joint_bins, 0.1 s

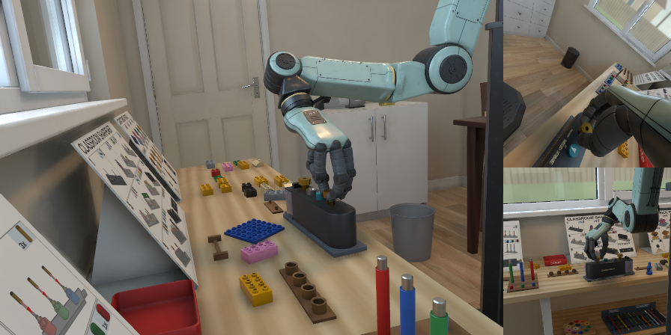R joints 22 13 88 37 -110 -99, 504 -52 109, 0 0 -100, 4 100 0, 17, tips 20 39 148, 31 74 149, 8 75 149, -13 52 68. Torso joints 705. Base. Camera 955 542 325, -42 -88 -21, -89 45 -9

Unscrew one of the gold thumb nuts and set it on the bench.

128 129 127 128 127 127 4 128 128 128 128 128 128 128 128 128 128 128 128 128 128 128 128
